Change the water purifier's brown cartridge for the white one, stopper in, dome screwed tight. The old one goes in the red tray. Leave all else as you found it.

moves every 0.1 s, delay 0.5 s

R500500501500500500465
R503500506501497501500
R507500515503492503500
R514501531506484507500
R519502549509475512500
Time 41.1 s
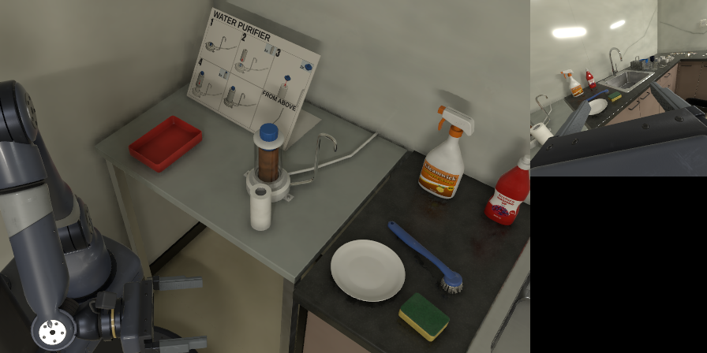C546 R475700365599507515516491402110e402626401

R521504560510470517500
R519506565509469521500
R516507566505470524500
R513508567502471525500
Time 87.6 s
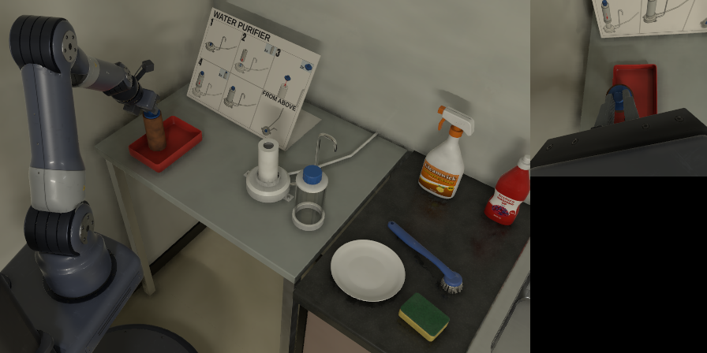C546 R418743547519584551594500465016e400633459

R519466490500505500500
R532475483500508500500
R545488477500511499500
R550496475500512499500
R551497474500513500500
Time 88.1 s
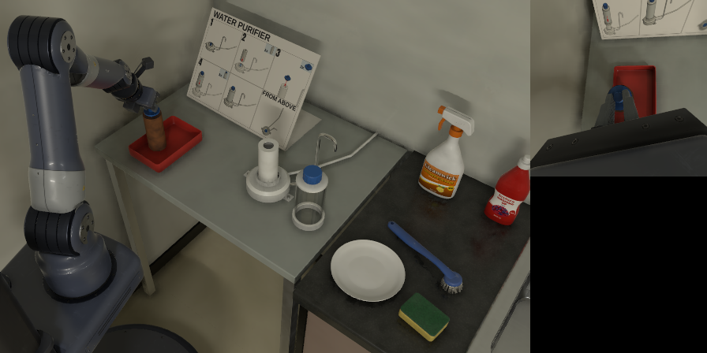C546 R420737546519584551593500464016e400630454

R551497473500513500500
R550497473500513499500
R550497474500512499500
R551497474500512500500
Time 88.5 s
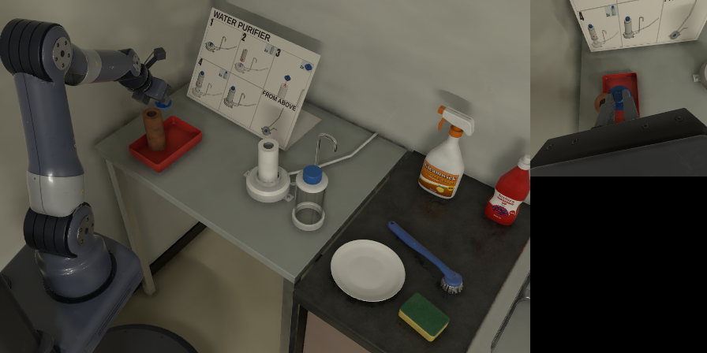C546 R435730539526584548588500453016e402628446

R551497473499513500500
R550497474499513499500
R550497474500513499500
R551497473500513499500
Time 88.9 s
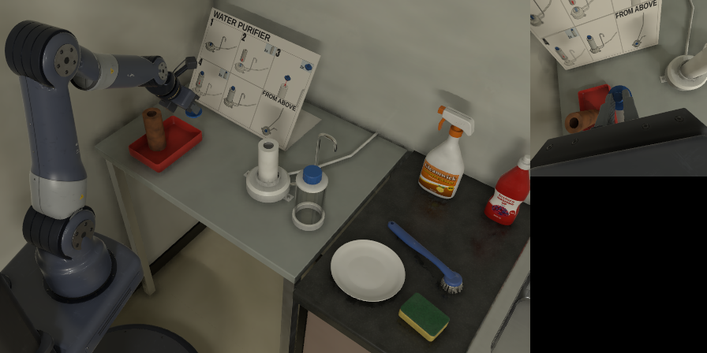C546 R456729528534584543578501437016e407628443

R550499474500512499500
R546502476500511500500
R534507482500509500500
R517511490500505499500
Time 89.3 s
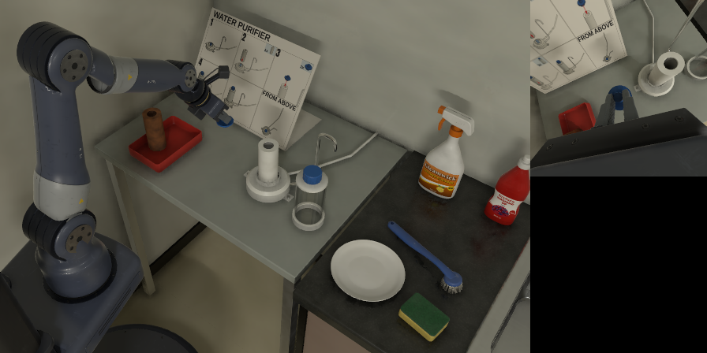C546 R478728517541584535565500424016e413629443

R506508496
hold
hold
hold
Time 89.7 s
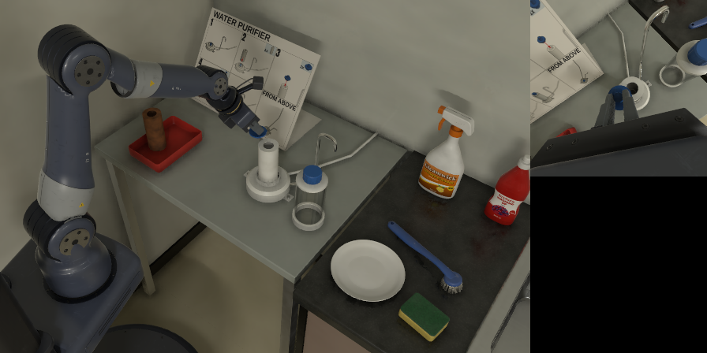C546 R500729507547584527549501413016e421631444

hold
hold
R499500500
hold
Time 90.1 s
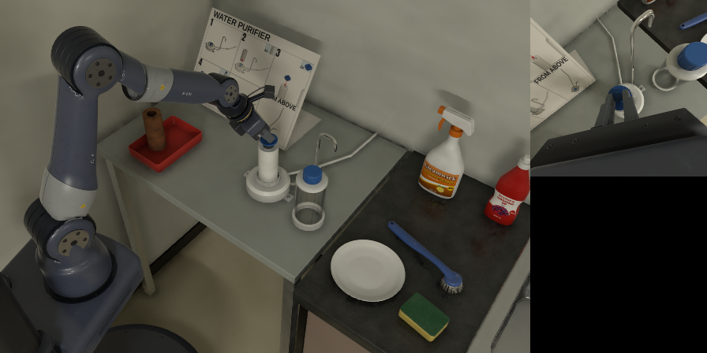C546 R502731506548584526548500412016e422632445

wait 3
R499502499
R499504499
R500505499
R500505500
R500505500
R500505500
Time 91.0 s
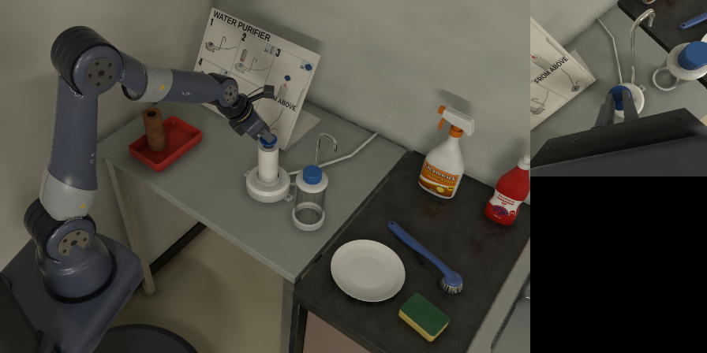C546 R502731506548584526548500412016e422632445

R500505499
R500503499
hold
hold
